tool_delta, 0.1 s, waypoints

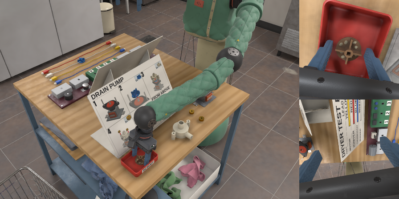R -97 479 1200, 0 100 0, -82 0 57, 110. L -41 925 698, -11 98 -15, -72 2 69, 60. Base. Camera 948, 0 65 76, 100 0 0

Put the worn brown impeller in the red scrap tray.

R500500500 L500499501500500499495 B500500500
